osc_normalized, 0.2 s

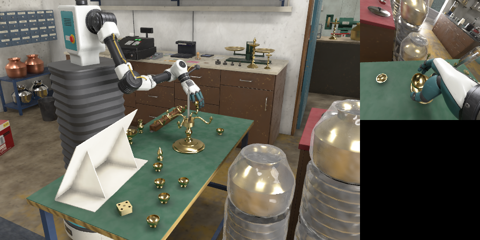R 335 -529 206, 19 -12 -97, -32 -95 5, 64, tips 15 7 124, 24 86 125, 6 86 125, -10 41 65, -21 39 59. Base. Camera -833 -1612 740, 64 67 -37, 72 -69 -1

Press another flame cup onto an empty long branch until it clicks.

[-0.003, 0.005, 0.025, 0.000, 0.000, 0.000, -0.41, -0.003, -0.008, -0.002, 0.001, 0.010, -0.001, 0.000, 0.011, 0.000, 0.000, 0.000, 0.000, 0.003, 0.000, 0.007, 0.000, 0.000, 0.000]
